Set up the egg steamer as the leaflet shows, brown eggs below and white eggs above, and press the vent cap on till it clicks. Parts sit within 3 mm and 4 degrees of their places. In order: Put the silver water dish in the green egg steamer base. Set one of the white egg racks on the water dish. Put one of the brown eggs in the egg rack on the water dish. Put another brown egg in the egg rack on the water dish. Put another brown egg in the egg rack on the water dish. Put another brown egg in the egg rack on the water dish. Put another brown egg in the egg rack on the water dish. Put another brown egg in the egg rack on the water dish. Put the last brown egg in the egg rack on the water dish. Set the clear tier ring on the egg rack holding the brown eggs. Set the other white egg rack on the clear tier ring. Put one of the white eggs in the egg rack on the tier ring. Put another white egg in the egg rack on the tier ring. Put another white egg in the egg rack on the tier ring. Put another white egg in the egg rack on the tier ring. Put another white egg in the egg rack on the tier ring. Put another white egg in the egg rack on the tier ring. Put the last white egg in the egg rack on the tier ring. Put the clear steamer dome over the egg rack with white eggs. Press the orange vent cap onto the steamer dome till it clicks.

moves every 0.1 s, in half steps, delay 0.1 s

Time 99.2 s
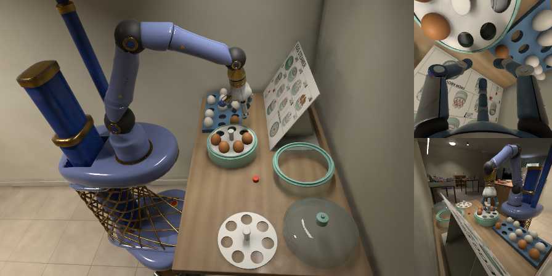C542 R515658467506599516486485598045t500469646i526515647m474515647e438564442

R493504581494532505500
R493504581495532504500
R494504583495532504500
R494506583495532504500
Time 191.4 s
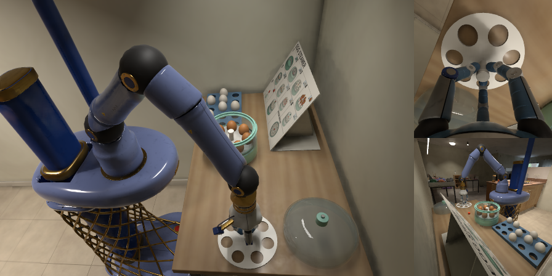C542 R507683346499600500494500600013t500485646i511507647m487508646e463556369

Rt500513495i487492492m515491492
hold
R500498500
R501492502t500510495i488493493
R501484502t500511494i487492492m513491492
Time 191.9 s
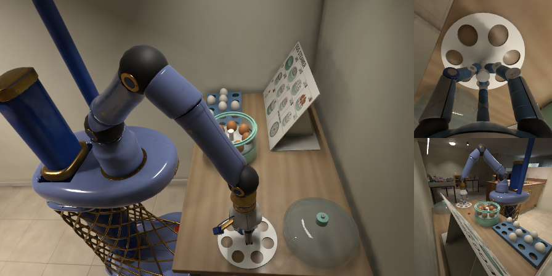C542 R507683346499600500494500600009t500488646i510506645m489507646e463556369

R499472503
R499460503m514491492
R498456505t500513493i485491490m516490490
R500456509t500514492i483490489m518488488
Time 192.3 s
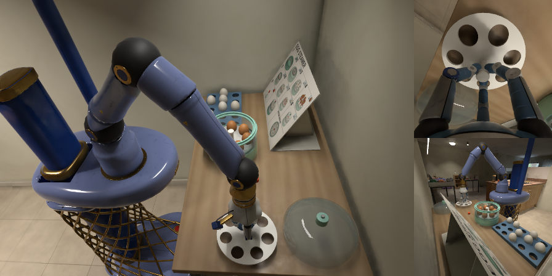C542 R507676347499600500494500600009t500488646i510506645m489507646e461553370

R499458516t500515492
R498458523
R498456537
R497454548
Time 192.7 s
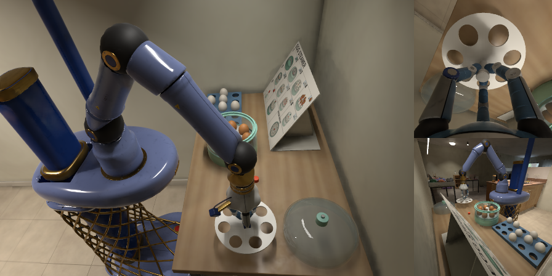C542 R507666352499600500494500600008t500488646i510506645m489507646e455545376

R496454557
R497456559
R497458559
R500458560
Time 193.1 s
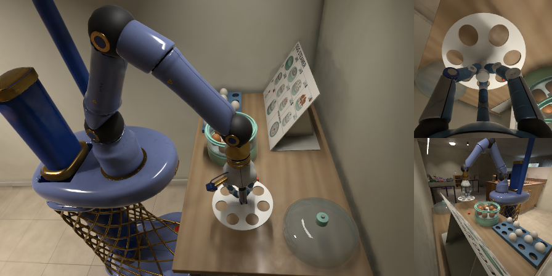C542 R506656365499600500494500600008t500488646i510506645m489507646e448539384

R501460562
R500462564
R498468565
R496472566
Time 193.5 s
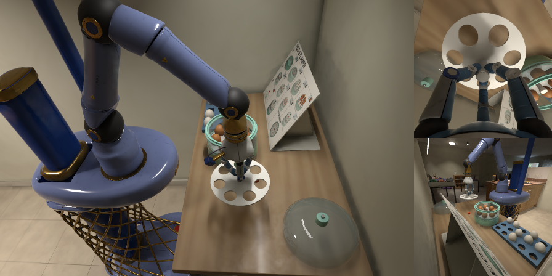C542 R506648379499600500494500600008t500488646i510506645m489507646e443535391

R496480571
R497486572
R497492572
R497496572
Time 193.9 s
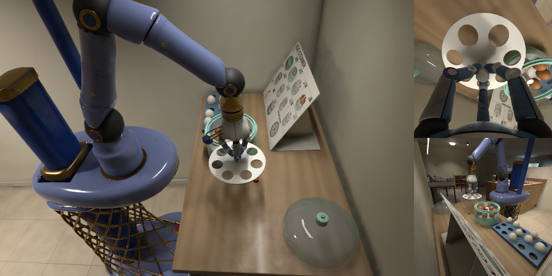C542 R505645395499600500494500600008t500488646i510506645m489507646e440533397

R496498575
R496500575
R497500577
R498500574
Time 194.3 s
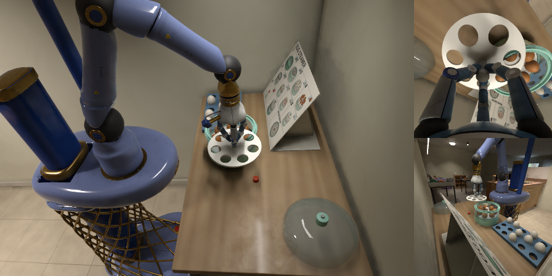C542 R504645412499600499494500600008t500488646i510506645m489507646e440533401

R498500574
R496500575
R496498575
R496496575
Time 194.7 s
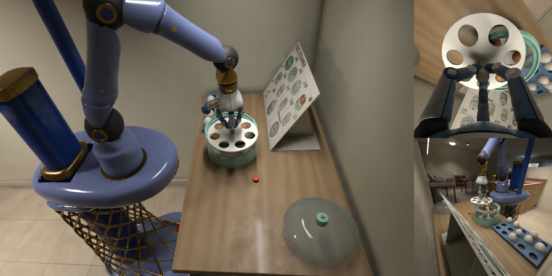C542 R504645427499600499494500600008t500488646i510506645m489507646e442534405

R497498568
R496504555
R496512538
R497518521
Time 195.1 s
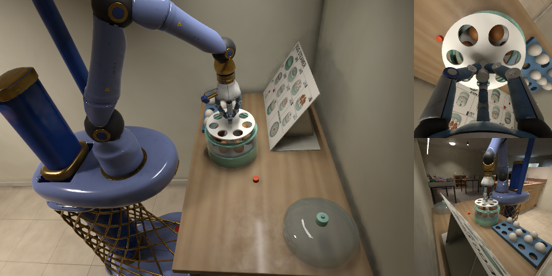C542 R503645441499600500494500600008t500488646i510506645m489507646e444535409

R500518509
R501516502
R499508498
Rt500515491i484490490
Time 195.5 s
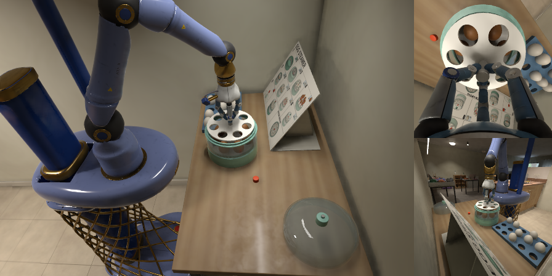C542 R503649442499600500494500600008t500488646i510506645m489507646e447537411

hold
hold
hold
R500500500
R500502500499500498500
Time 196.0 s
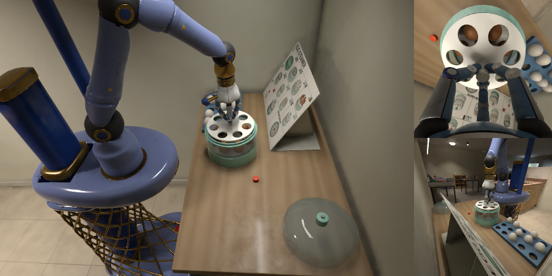C542 R503649442499600500494500600008t500488646i510506645m489507646e447537411

R499504498498500496500
R497504499
R497504499
R500506500
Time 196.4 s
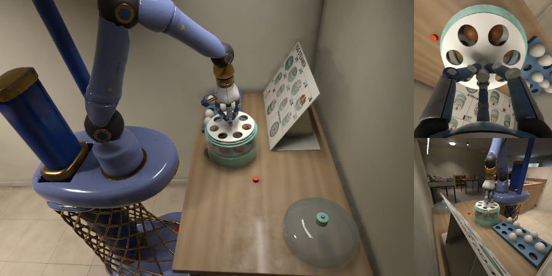C542 R502650442501600499494501600008t500488646i510506645m489507646e447537411

R502506499
R500504500
R500504500
R500504500
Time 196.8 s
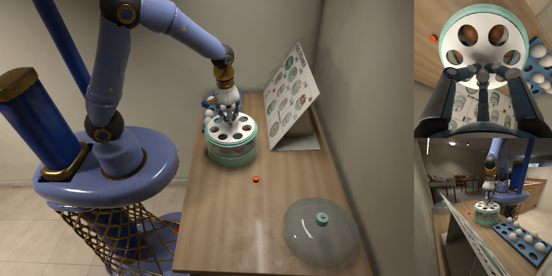C542 R503652442501600499494501600008t500488646i510506645m489507646e448537411

R500504500
R498504501
hold
R499502498
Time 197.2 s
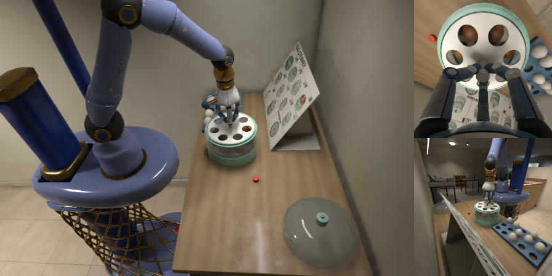C542 R503653442501600499494501600008t500488646i510506645m489507646e448537411

R501502497
R501502497e499502507
R500502500
R500498500
